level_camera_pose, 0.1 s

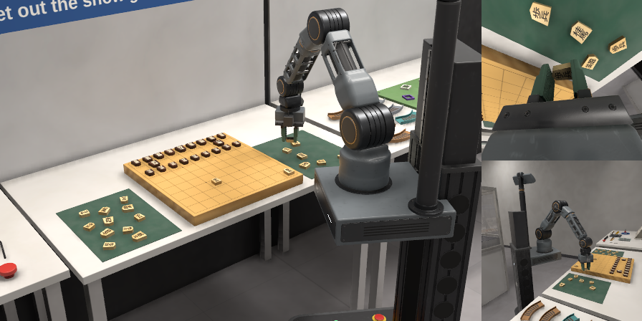R 144 879 1995, 0 100 0, 98 0 -22, 29. Base. Camera 968, -1 44 90, 100 3 0
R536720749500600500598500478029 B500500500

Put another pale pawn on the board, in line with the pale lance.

R526720737500600500584500446022
